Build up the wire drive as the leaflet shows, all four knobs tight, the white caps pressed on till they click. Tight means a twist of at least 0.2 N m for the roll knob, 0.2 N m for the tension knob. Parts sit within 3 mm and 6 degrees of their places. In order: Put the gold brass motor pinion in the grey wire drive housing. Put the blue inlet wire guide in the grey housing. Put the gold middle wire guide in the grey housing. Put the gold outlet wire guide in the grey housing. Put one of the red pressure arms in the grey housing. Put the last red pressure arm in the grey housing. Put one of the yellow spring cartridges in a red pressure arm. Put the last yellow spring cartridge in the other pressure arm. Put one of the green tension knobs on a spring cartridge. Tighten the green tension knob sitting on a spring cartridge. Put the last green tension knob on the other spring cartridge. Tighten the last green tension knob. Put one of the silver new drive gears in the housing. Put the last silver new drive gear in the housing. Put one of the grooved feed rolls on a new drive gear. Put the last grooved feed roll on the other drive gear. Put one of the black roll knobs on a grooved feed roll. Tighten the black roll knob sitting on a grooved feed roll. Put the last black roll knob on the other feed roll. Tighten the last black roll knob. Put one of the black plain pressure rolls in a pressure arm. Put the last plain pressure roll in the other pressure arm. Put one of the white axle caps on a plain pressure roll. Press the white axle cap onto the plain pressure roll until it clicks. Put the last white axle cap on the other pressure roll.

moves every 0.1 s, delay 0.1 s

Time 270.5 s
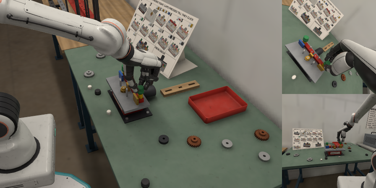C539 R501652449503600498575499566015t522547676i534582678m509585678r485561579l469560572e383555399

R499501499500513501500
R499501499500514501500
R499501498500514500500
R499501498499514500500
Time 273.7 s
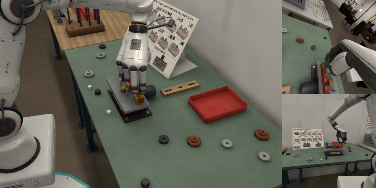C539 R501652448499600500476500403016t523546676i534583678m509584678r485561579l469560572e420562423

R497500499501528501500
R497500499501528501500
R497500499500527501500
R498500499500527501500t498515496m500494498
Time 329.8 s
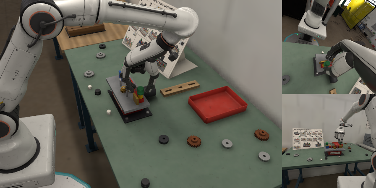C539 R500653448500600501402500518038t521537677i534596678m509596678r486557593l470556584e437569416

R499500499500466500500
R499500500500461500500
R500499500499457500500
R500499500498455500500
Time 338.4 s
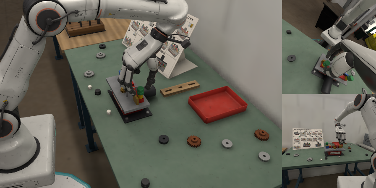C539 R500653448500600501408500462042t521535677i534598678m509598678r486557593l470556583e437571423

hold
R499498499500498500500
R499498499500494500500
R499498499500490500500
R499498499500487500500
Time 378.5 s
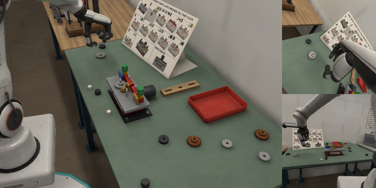C539 R453661544512598486574501567018t524539655i524595657m509561605r486557593l469555585e399560432

R495527529
R497525522500500498500
R499518513
R499511507
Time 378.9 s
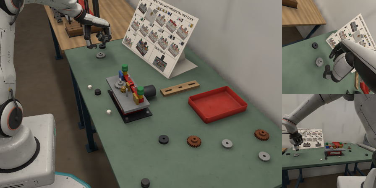C539 R451672558515597482575501566018t524539655i524595657m509561605r486557593l469555585e400569448

R500505502501500500500
hold
hold
hold
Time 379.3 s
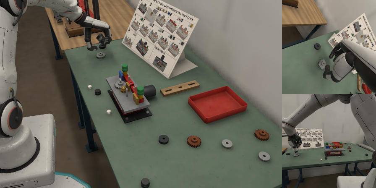C539 R451676560516597482575500566018t524539655i524595657m509561605r486557593l469555585e401571451

R499505499t500501500i500499500
R499512499
R499516499
R499515499
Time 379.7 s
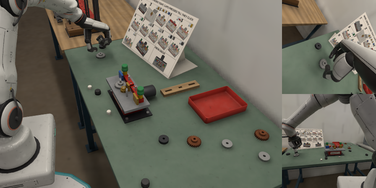C539 R451678560516597482575500566017t524539655i524594657m509561605r486557593l469555585e401571452

R499512500
R499508500
R499504499
R500502498
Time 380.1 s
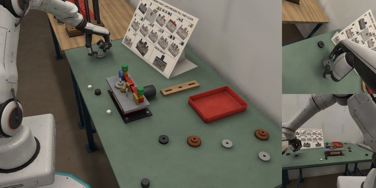C539 R450684560516597482575500566017t524539655i524594657m509561605r486557593l469555585e401573454

hold
R500500499
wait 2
R501499498i500499499
R502499498t500501500
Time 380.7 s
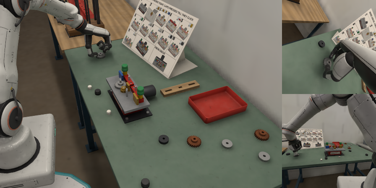C539 R450685560516597482575500566017t524539655i524594657m509561605r486557593l469555585e401573454

R502499498
hold
hold
hold
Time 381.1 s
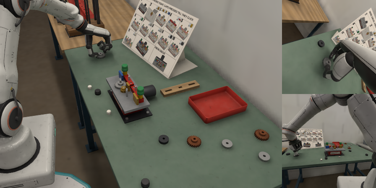C539 R451685560516597482575500566016t525540655i524594656m509561605r486557593l469555585e401573454

Rt500504499i501495500
hold
hold
Rt500498500i500495500
hold
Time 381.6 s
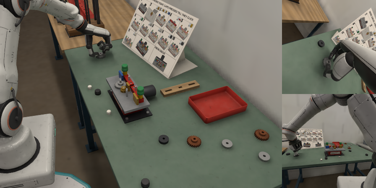C539 R451685560516597482575500566010t525543654i525589656m509561605r486557593l469555585e401573454

Ri500495500
Ri501495500
Rt500499500i501495500m500501500
Rt500503500i500499499
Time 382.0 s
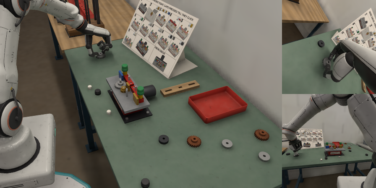C539 R451685560516597482575500566010t524541654i526584657m509561605r486557593l469555585e401573454

Rt500507499i500497498m500500497r500500497l501501497
Rt501510497i501494496m500500495r500500496l501501496
Rt501509497r500500496
Rt501509497i501492496m500500495r500500496l501501496
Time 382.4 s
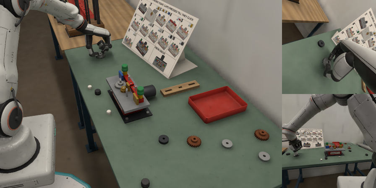C539 R451685560516597482575500566007t524544654i526583656m509562601r486557590l470556581e401573454

Rm500500496r500500496
Ri501491496m500500496r500501496l501501497
Rm500500496r500501496l500501497
Rm500500496r500501496l500501497
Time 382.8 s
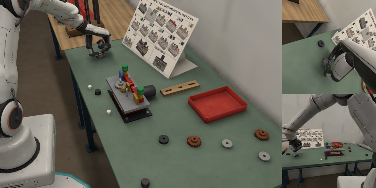C539 R451685560516597482575500566006t524545654i526583656m509562596r486558586l470557577e401573454

Rt501509497m500500496r500501496l500501497
Rm500501496r499501497l500501497
hold
Rm500502498r499502498l500501498
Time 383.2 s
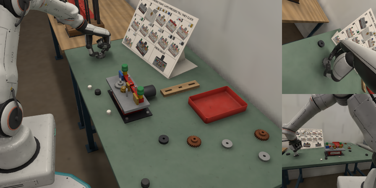C539 R451685560516597482575500566007t524545654i526583656m509563591r486559581l470559573e401573454

hold
R500499498
R500497498
R500495499
R500492499t501507498i502493497r500501499
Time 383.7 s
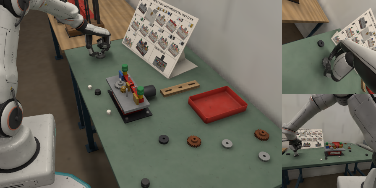C539 R451684559516597482575500566007t524545654i526582656m509564589r485560580l469560572e401572454

R500490499t500504498i501496498m500500499
R501491499t500503498r500501500
Rm500500501l500500501
R500498499r500500501
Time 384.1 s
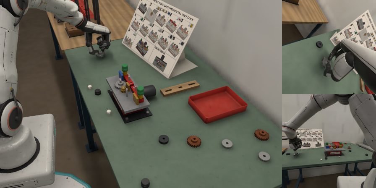C539 R451681559516597482575500566007t524545654i526582656m509564589r486561579l469560572e401572453

Rt500504498m500500501
Rt501505498i501495498
R499496498t501507498i501494497m500500499r500500499
R499493496500499501500t501508497
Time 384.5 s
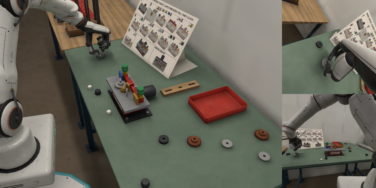C539 R451681559516597482575500566007t524545654i526582656m509564590r486561580l469560573e401572453

R500488494501498501500i501492496
R501484490502497502500t500506499i501495499l501500500
R502479484502496503500t499498503i499503503m500498517r500496514l502496512
R503476476502496503500t499500503i499500504
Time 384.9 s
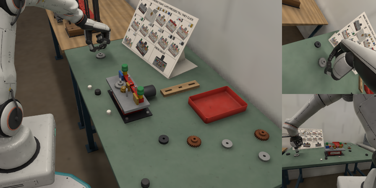C539 R451676556514598485572500569000t525554652i527574653m509564589r486561580l469559573e401568448

R504477470502496503500t499502502
R504481465502496502500t499505501i500497501
R505484463501497502500t500505500
R504484463501498502500t500501500i500499499
